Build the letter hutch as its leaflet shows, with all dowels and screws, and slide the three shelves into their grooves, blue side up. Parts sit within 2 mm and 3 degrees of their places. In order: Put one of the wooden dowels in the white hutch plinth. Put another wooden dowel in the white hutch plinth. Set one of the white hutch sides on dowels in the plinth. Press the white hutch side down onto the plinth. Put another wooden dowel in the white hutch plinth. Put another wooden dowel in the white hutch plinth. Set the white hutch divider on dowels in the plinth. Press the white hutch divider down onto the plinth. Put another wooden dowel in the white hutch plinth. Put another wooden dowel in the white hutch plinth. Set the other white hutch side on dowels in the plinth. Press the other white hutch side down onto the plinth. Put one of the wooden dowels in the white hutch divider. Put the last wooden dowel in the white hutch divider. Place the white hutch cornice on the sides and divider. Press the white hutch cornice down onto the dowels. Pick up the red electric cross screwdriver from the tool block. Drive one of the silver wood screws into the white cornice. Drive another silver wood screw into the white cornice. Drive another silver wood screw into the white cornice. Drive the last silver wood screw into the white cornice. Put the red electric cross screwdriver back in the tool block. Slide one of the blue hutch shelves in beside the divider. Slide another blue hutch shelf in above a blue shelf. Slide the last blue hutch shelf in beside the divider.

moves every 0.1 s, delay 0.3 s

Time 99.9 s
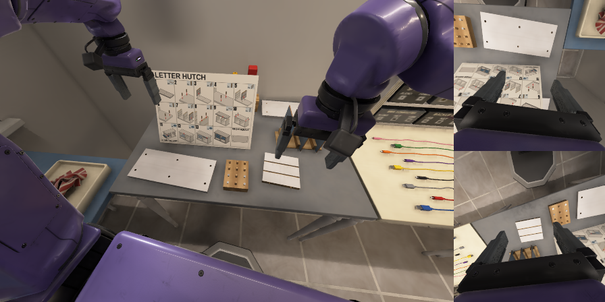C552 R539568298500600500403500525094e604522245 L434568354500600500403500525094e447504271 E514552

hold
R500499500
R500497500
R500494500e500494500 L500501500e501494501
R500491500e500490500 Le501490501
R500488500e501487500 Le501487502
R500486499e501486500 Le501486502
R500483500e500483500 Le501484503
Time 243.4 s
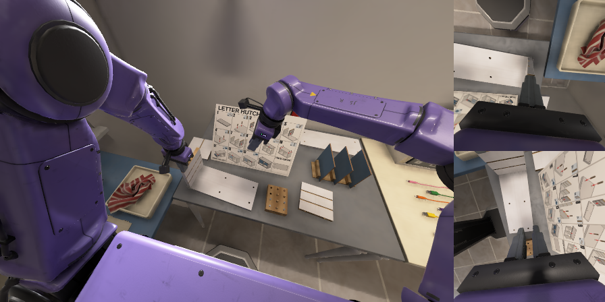C552 R518607341475597509534500594014e592548282 L455634333500600501407500536000e459511285 E514552

R463513516502500505500
R462513517502501505500
R462513518503500505497
R463513518503500505500
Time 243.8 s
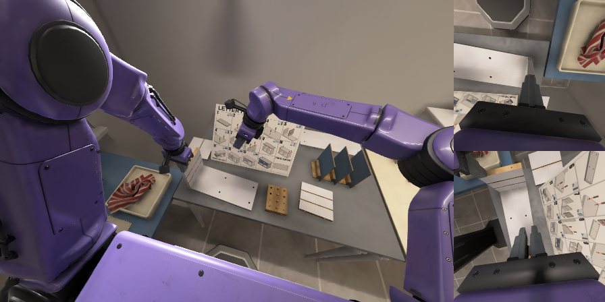C552 R505612346470595511535501594011e584553288 L455634333500600501407500536000e459511285 E514552

R464513517502500505500
R464513518502500505500
R464514519502500505494
R464514519502500505500
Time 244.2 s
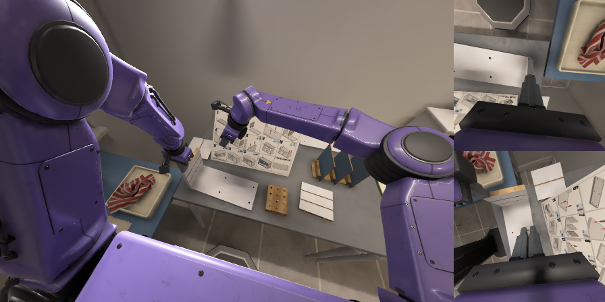C552 R491616352464592513535500594006e574558292 L455634333500600501407500536000e459511285 E514552

R464514518502500504500
R464515515502500503500
R464516512502500502500
R467517510
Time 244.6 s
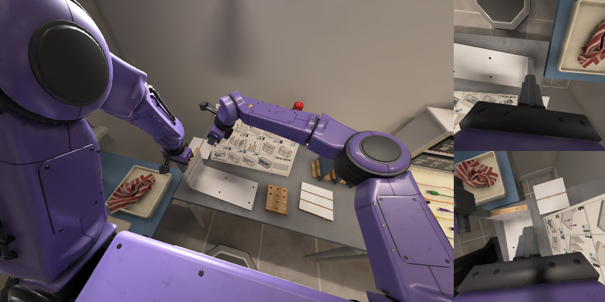C552 R478621357459590515535501594000e562564295 L455634333500600501407500536000e459511285 E514552

R471518508
R481517505
R490514503
R497509503
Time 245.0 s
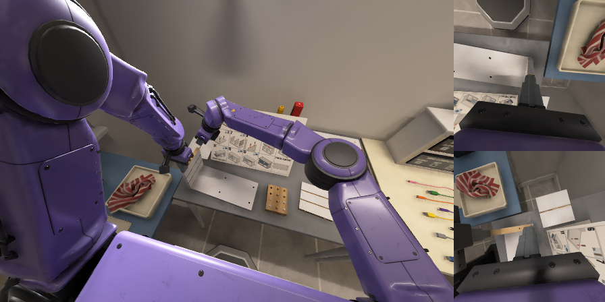C552 R467625360456589516535500594000e552569295 L455634333500600501407500536000e459511285 E514552

hold
hold
hold
hold
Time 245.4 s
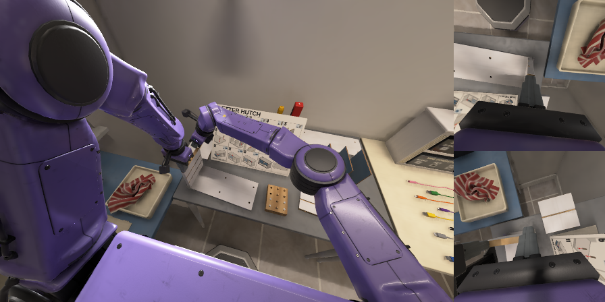C552 R462630361456588517535500594000e546572295 L455634333500600501407500536000e459511285 E514552

hold
R500502504
R499503505
R499504505
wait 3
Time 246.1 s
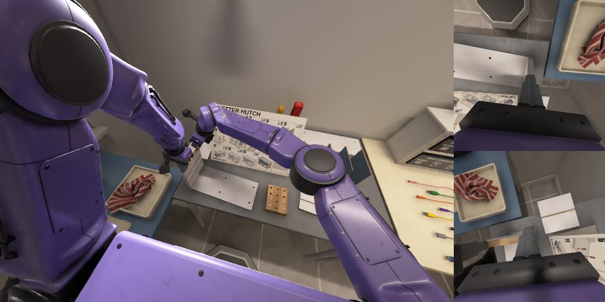C552 R462630362456588517535499594000e545573294 L455634333500600501407500536000e459511285 E514552

R499502502
R499503500
R500504499
R500505499
hold
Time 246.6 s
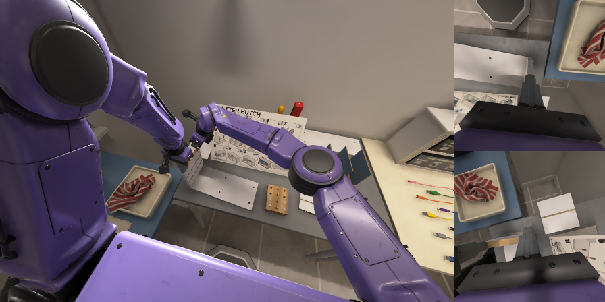C552 R462631361456588517535499594000e545573294 L455634333500600501407500536000e459511285 E514552

hold
hold
hold
hold
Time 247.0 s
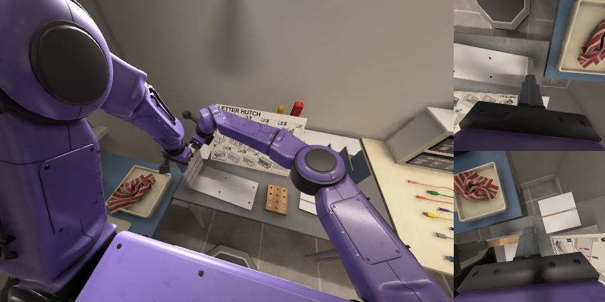C552 R462632360456588517535499594000e547573295 L455634333500600501407500536000e459511285 E514552

hold
R499503503
R500504503
R500505503
R500505503
R500505503
R499505503
R499502503 L499502503
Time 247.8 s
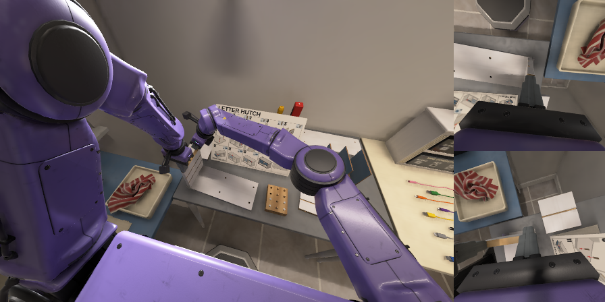C552 R462633361456588517535499594000e546573295 L455634333500600501407500536000e459511285 E514552

hold
L499502503500500500500
hold
L500502500
hold
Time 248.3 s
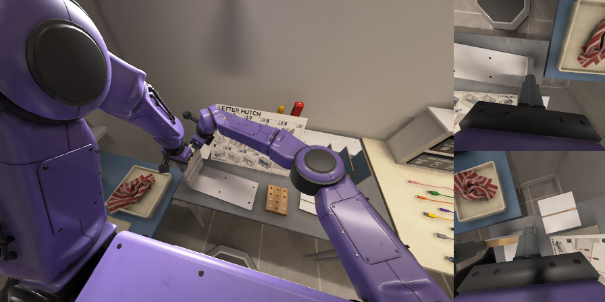C552 R462632360456588517535500594000e547573294 L455634332500600500407500536000e459511284 E514552

hold
R500502500
L500503500
R500503500
R499503500 L500504500
R499504500 L500505500
L500506500
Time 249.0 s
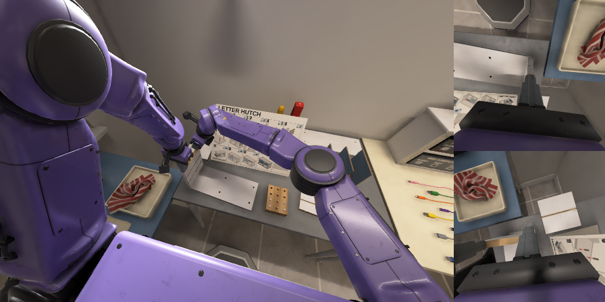C552 R462633360456588517535499594000e547573294 L455634333500600501407500536000e459511284 E514552

L500507500
L500509500
R499505501
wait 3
R499505501499500500500
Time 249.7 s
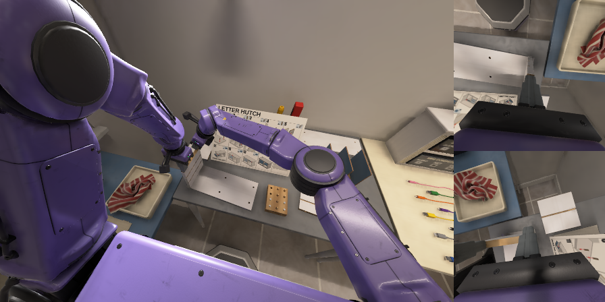C552 R462633361456588517535499594000e546574294 L455634333500600501407499536000e459511285 E514552

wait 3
R498506501 L500510500
R498507501
R498508501 L500511500
hold
R499509501 L499512501
R499510501
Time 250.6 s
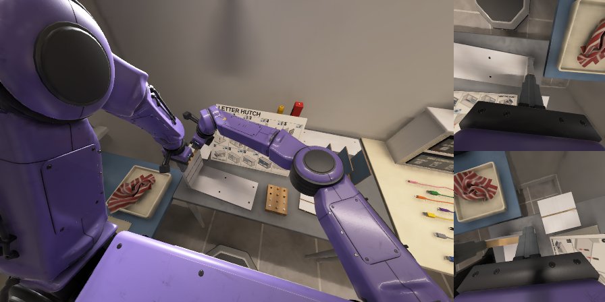C552 R462633361456588517535499594000e546574295 L455634333499600501407499536000e459512285 E514552

R499511502
hold
L499512501
hold
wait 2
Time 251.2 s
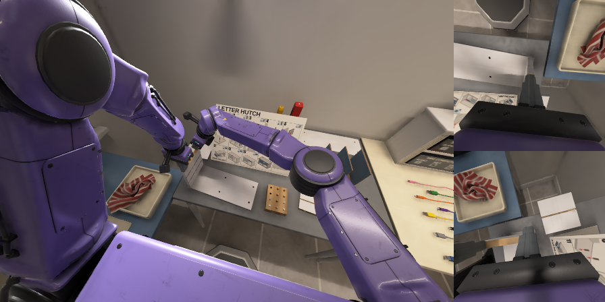C552 R462633361456588518535499594000e546574295 L455635334500600501407499536000e459512286 E514552

hold
hold
R498511502
L499513501
hold
R498512502
hold
R497512502 L499513501
R497513502
R497513503
hold
L499513501
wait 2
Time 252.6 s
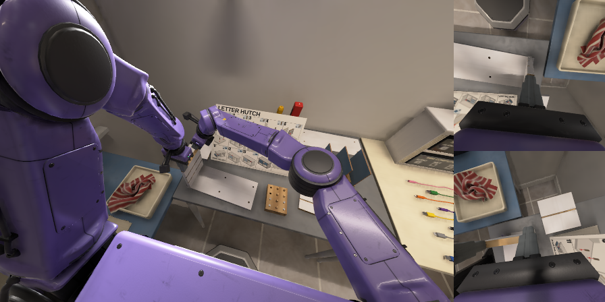C552 R462633362456588518535499594000e545574295 L454635334499600501407499536000e459512287 E514552

hold
hold
hold
R497513503
R497514503 L499514501
hold
hold
R497514503
R497515503 L499514502
R497515502
L499515502
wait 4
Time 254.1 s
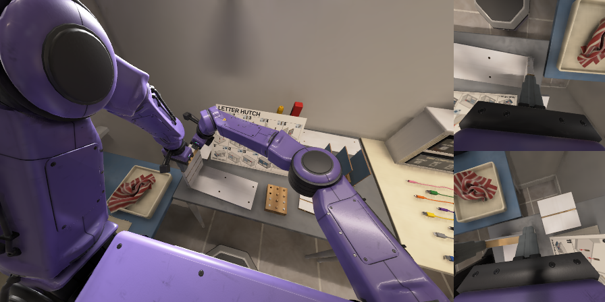C552 R462634362456588518535499594000e545575295 L454635334499600501407499536000e459512287 E514552

hold
hold
hold
R497515502
R497516502
L498515502
R497516503
L498515502
R497517503 L498516502
hold
R497517503
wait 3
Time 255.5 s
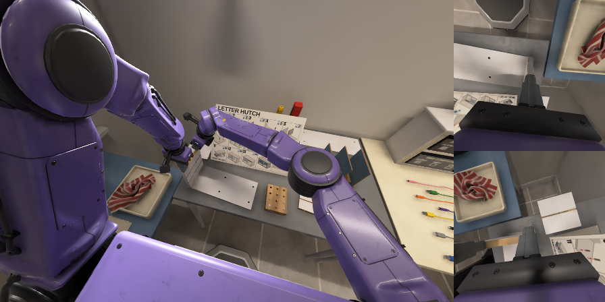C552 R462634362456588518535499594000e545575296 L454636334499600501407499535000e458512288 E514552

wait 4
R497517503 L498516502
hold
R496518503
hold
hold
L498516503
R497518503
hold
L498517502
hold
hold
L498516503
hold
hold
R497518503
hold
hold
hold
R497519504 L498517503
hold
hold
R497520504 L498518503
hold
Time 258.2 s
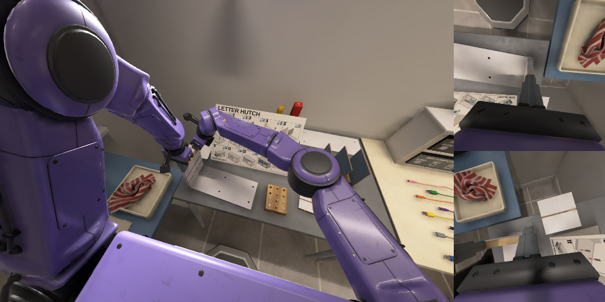C552 R462634362456588518535499594000e545575296 L454636335499600501407499535000e458513289 E514552

hold
L498518503
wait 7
R497520504
hold
R497521504
R496521504
L498518503
R496522504
hold
L498518503
hold
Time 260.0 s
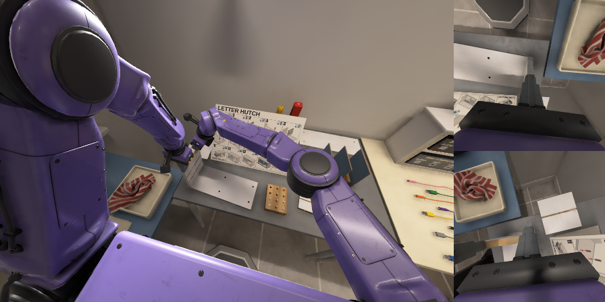C552 R461635363455588518535499594000e544576296 L454636335499600501406499535000e458513289 E514552

hold
L498518503
hold
hold
hold
hold
hold
L498519503
R496522504
L498519504
L498520504
hold
R496523504
L498521504
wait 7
R497521504 L498519504
R497519504 L498517504
R497517503 L498515504
R498515503 L498513504
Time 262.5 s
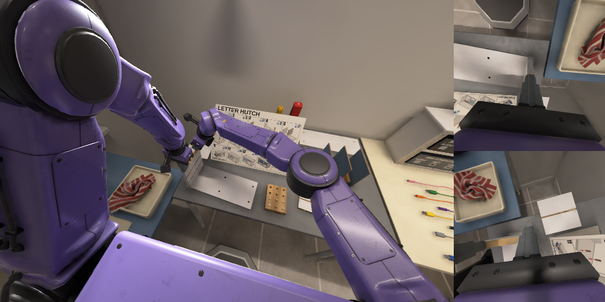C552 R461635363455588519535498593000e544576296 L454636335499600501406499535000e458513290 E514552

R498513503 L498511503
R499511502 L497509503
R499509502 L497507503
R499507502 L497505504
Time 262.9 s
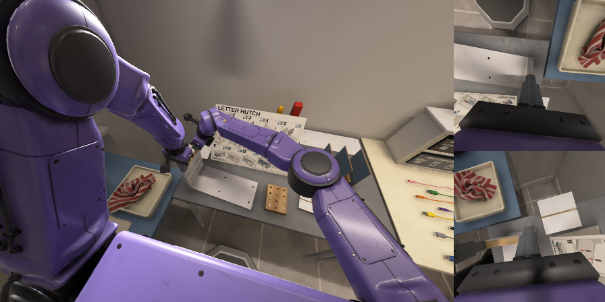C552 R462634362456588518535499594000e545575295 L454636334500600501406499535000e458513288 E514552

hold
hold
hold
L499505503
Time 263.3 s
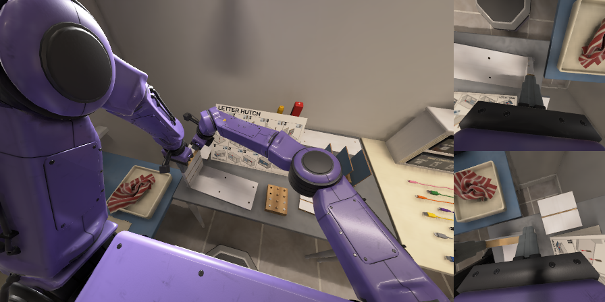C552 R462634361456588517535499594000e546575294 L454636333500600500407500535000e458512287 E514552

hold
R499506502
R501502502
R504497501
R510490498499500499500 L498504503
R517484494499500498514
R526486489498500496508 L498503502
